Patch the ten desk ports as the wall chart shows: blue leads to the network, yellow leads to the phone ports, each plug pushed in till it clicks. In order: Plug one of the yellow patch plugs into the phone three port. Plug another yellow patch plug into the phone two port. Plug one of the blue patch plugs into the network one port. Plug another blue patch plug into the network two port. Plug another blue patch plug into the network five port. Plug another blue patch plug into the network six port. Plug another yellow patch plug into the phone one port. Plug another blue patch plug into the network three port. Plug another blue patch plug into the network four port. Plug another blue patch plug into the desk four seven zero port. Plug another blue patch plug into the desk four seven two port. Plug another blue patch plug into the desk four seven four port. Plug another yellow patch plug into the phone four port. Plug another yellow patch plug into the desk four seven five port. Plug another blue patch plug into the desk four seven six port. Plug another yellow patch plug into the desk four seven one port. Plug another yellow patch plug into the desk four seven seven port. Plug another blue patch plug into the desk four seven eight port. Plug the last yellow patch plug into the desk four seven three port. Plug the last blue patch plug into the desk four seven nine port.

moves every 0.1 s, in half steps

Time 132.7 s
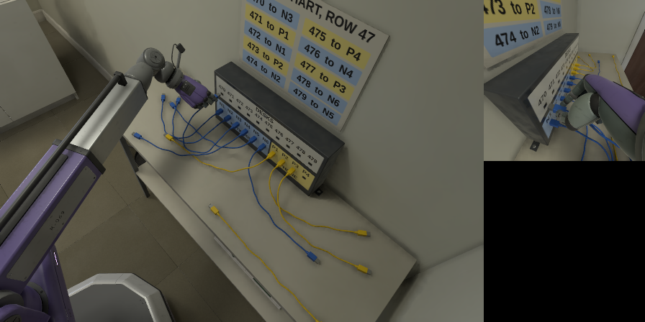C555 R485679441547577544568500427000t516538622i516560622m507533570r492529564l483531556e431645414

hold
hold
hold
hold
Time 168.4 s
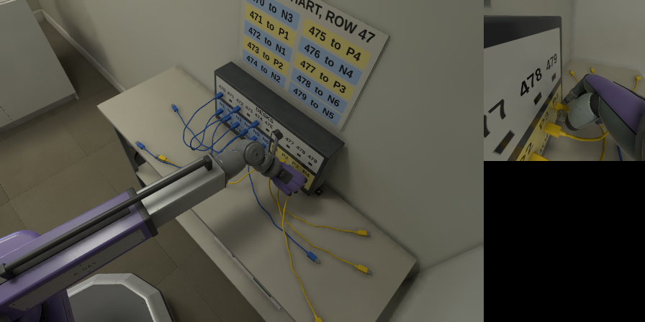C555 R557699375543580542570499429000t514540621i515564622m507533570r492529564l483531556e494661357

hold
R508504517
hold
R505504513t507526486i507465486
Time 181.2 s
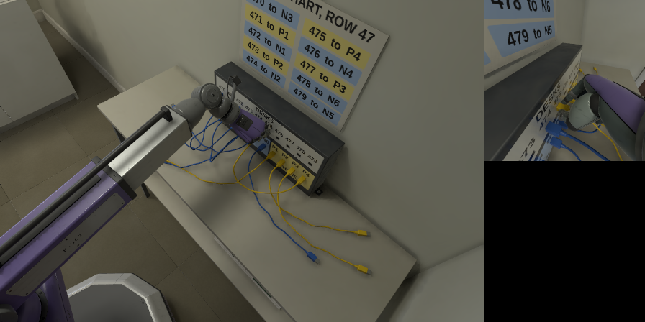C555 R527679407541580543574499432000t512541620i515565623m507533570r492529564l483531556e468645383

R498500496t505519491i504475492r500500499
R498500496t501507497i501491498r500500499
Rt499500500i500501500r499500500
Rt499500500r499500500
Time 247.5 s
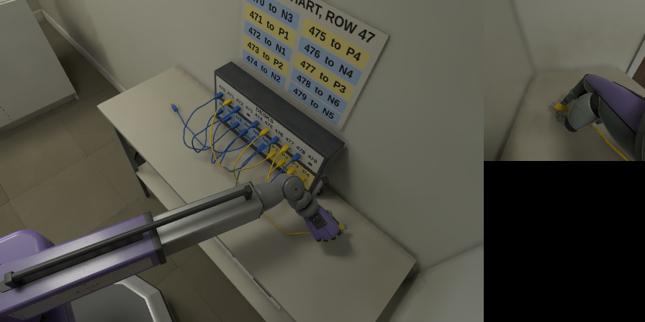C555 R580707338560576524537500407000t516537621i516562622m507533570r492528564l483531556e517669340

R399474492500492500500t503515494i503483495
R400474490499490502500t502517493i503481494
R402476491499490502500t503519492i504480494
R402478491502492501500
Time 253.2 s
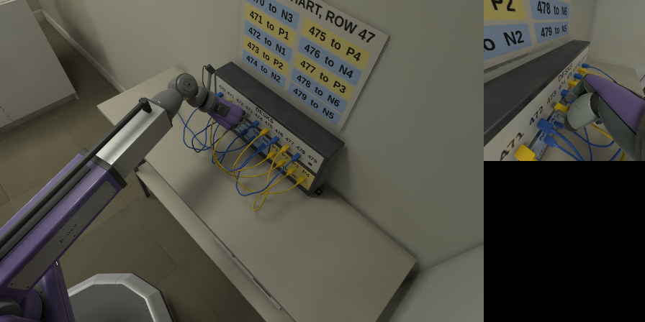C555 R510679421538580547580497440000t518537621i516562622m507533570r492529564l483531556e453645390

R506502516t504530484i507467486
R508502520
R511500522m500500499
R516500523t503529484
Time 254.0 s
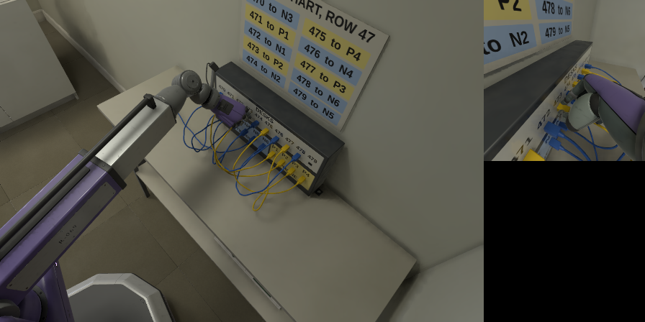C555 R512679423539580546579497439000t513540620i515564622m507533570r492529564l483531556e456645394

R497500498t504519491i504475492r500500499
R497500498t501507497i501492498
Rt499500500i500501500r500500501
Rt499499500
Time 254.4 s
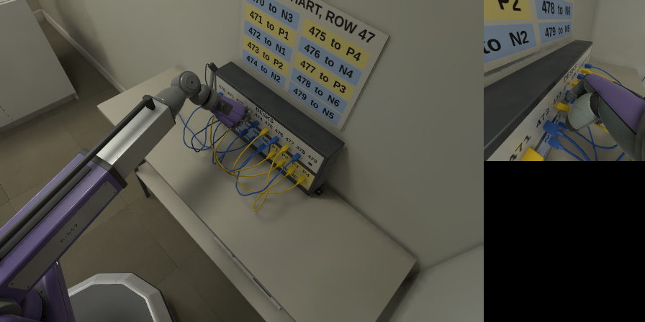C555 R512680423539580547580497439000t514539620i515566623m507533570r492529564l483531557e455645393

Rt499499500i500499500
Rt499499500i500499500r500500499
Rt499497500i500501500
Rt500491500i500504500m500500504r500500503l500500503
Rt501490501i500505500m500501507r499499505l500500504
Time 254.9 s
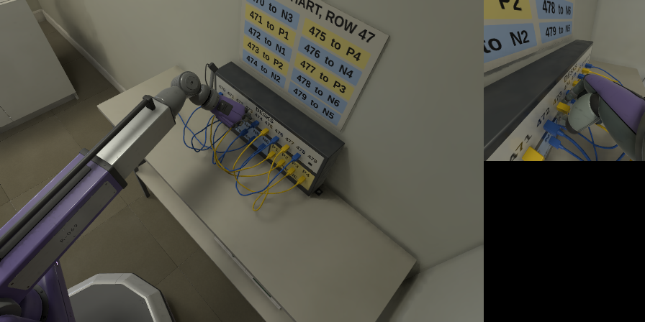C555 R511680423538580547580497440003t513533621i515569623m507533572r493529567l483531558e455645393

Rt502492501m500502512r499501509l500500509
Ri500501500m500502507l500499507
R503498495t502497501i500499500m499502505r500502505l499501507
R504494491t501499501i500499500m499502507r500502504l499502506
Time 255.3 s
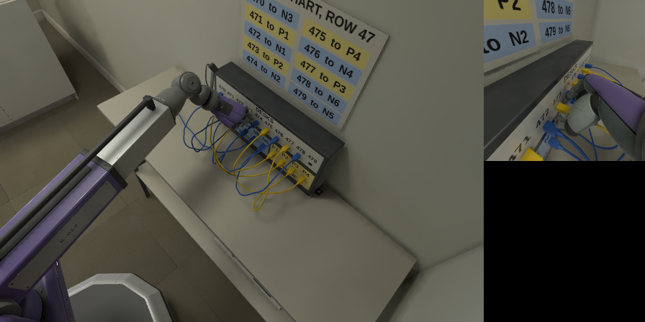C555 R512680423538580547580497440011t515527622i515571623m506535581r492530575l482531567e455645392

R493470478500498500500i500497500l500502505
R475448473500492500500i500496500m500501504
R447452496502478501500t500502500i500499500
R428474531503460502500t501508498i501494499m500500498r500499498l501500499
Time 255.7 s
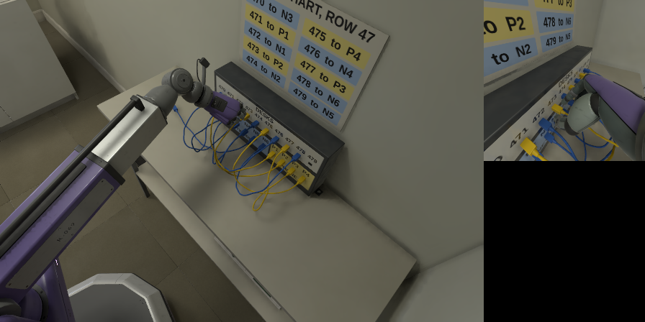C555 R504672422532580551586498449009t515529622i515568623m506536587r492532578l482532570e451639387

R419490566503446502500t500500499i500499500m500501500r499500500l500500501
R416498588504440501500t500498500l500500501
R412504597504436501500m500500501
R408512597503436502500
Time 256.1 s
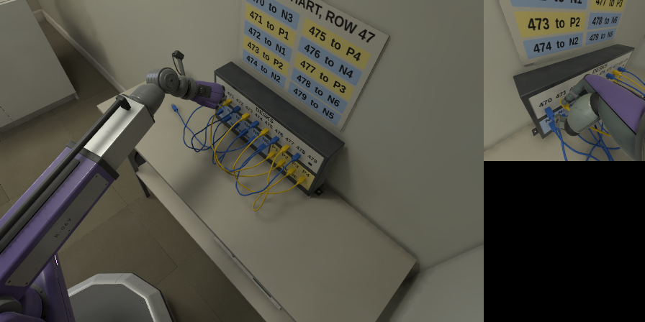C555 R485672440507579561599499489008t515529622i515567623m506537587r491532578l481532571e443639387

R407522594505436503500
R407534591506436502500
R422554587504442501500
R438576581504448501500
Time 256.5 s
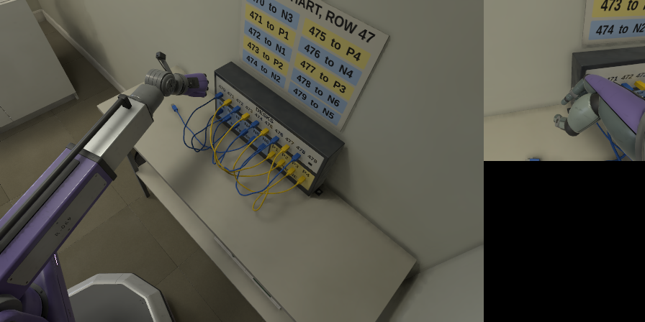C555 R468679457483578561596500527009t515528622i515567623m506536587r491532578l481532571e440645394

R457602567503460502500
R472616551503472502500
R486600534502482501500
R493574522502488501500
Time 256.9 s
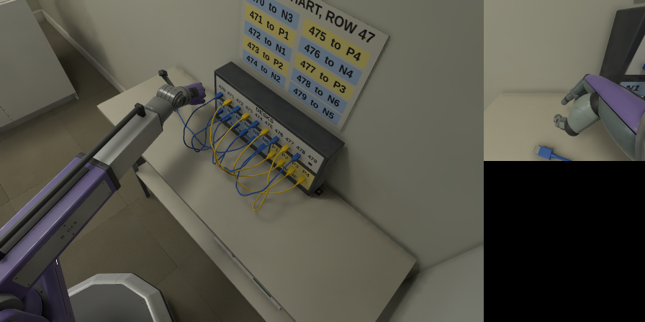C555 R461703469469577556587499549009t515528622i515567623m506536587r491532578l481532571e442664402

R499538509
R500512500500498500500
hold
hold
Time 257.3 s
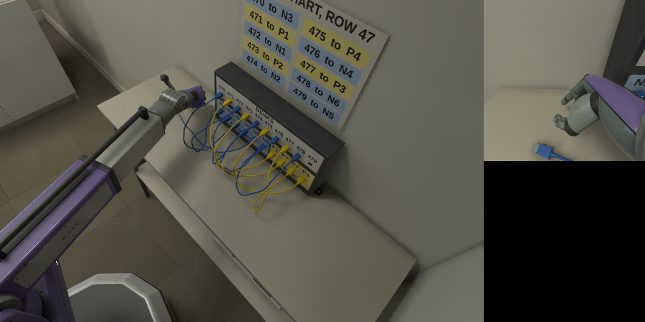C555 R460706470468577556587500550009t515528622i515567623m506536587r491532578l481532571e443668403

R480504491500498500500
R457512481
R445516475500496500500
R442516475500496500500
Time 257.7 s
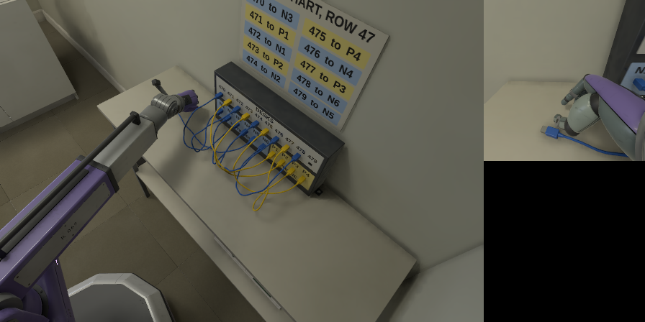C555 R452709467467577555586499552009t515528622i515567623m506536587r491532578l481532571e437670399

R455522481500496500500
R470528487t500502500i500498500
R481532492t500504499i500495499r500500499l501500500
R487528494t500508498i501491499m500499497r501499496l501500498
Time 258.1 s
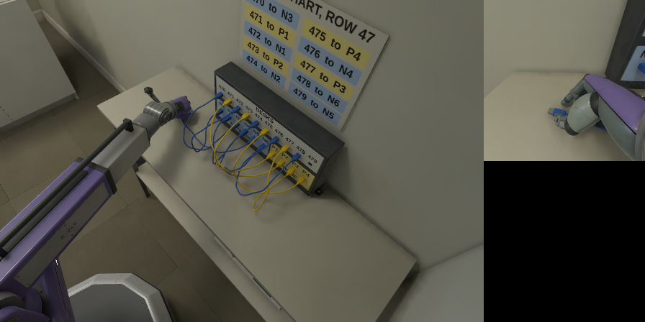C555 R446715464466577555585499553004t515531621i516564622m506536587r491532578l482532570e431675396

R493516496t500501500i500499500m500500501r500500499l501500500
Rt500504499i500497499m500500499r500499499l501500500
Rt501508497i501491498m500498496r500499496l501500497
Rt501510498i502490498l502499496
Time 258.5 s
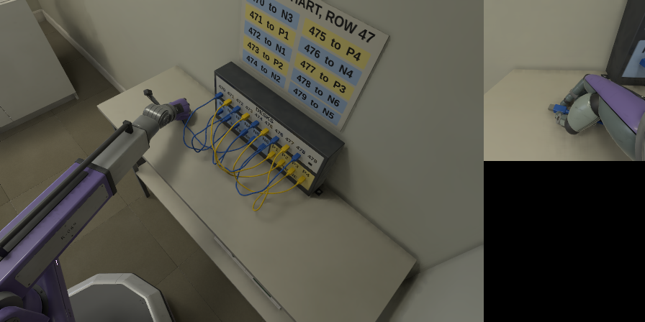C555 R445717464466577555585500553000t516534620i516560622m506535584r491531575l482532568e431677396

Rt500506499i501494499m500498496r500499496
Rt500507498i501493498m500499496r500499496l502500496
Rt501508498i501492498m501499496r500499496l501500496
Rt500510497i501490497m501499496r500499496
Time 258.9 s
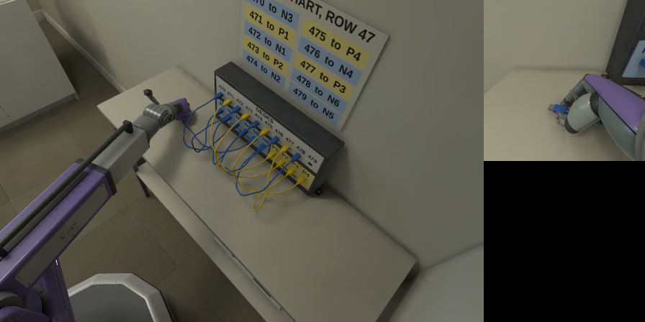C555 R445717464466577555585500553000t516535621i516560622m507533578r492529571l483531562e431677396

Rm500499496r500499496l501500496
R501498498t501511497i502489497m500499496r500499496l501500496
Rm500499496r500499496
Rt501512496m500499496r500500496l500500498
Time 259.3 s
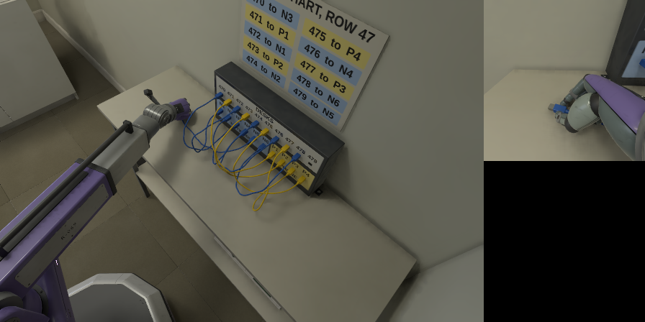C555 R445717464466577555585500553000t516535621i516561622m507532574r492528567l483531558e431677396

R503484492502504501500i502487497
R507460483500510500500t501512496m500500497r500500497
R502454465500522500500i502486496m500501498r500500497
R492470448500538500500t502515495i502486496
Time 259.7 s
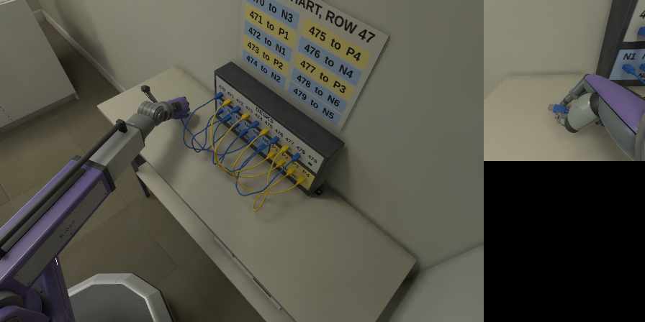C555 R446710459472577558590500543000t515535622i517560622m507532570r492528565l483531557e428672393

R485490437500548500500t502517493i502484495r500501498
R481498432500554500500t502519492i502482494
R482500430500556500500t503521491i503480493
R485496429499554497500
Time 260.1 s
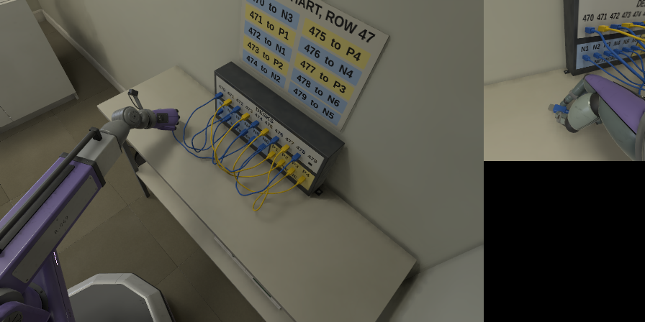C555 R444710445496576564600500506000t515535622i516560622m507533570r492529564l483531557e413671385

R487494426498554499500
R490490423500554500500
R492488420500556500500
R496486417498556499500
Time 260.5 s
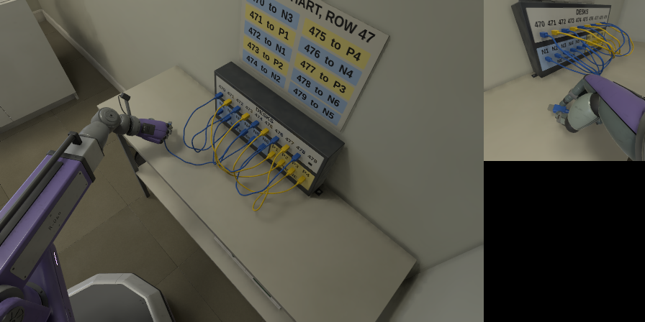C555 R443708429521576561595500468000t515535622i517560622m507533570r492529564l483531557e402669380

R498484417498554499500
R502480415498554499500
R514470415498550499500
R531458422499540502500
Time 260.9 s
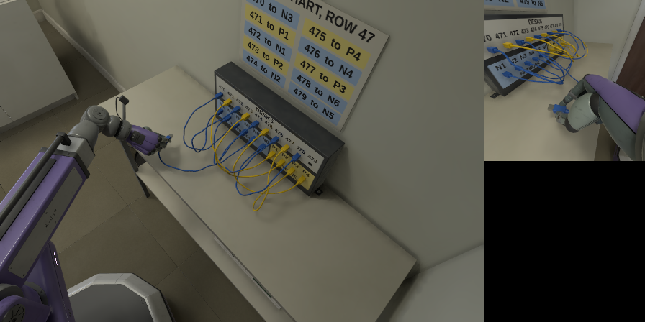C555 R446702411541576550578500437000t515535622i517559622m507533570r492529564l483531557e397666377

R549450432499528502500
R562444441497516501500t504521490i502481493
R568444447498508499500
R568442450
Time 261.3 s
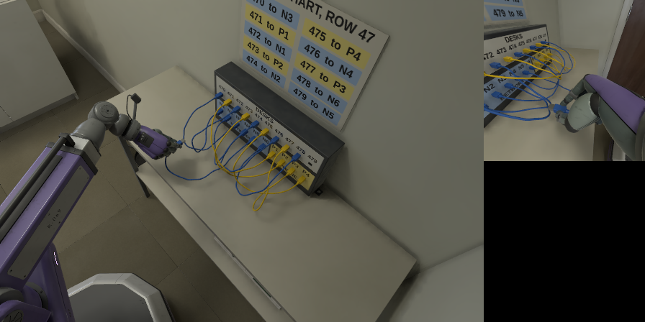C555 R457693401545577545571500429000t516536621i516560622m507533570r492529564l483531557e406657371

R570444451500504500500
R577446451t504519492
R581452451501504498500
R584460451
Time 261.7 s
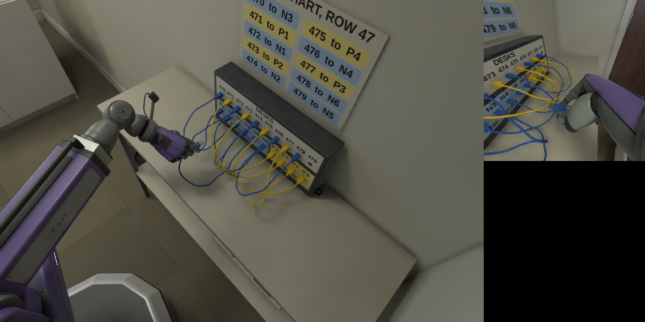C555 R475681390546577545569500428000t517537621i516561622m507533570r492529564l483531557e418648363

R584464448
R582468447
R580470443
R579474440
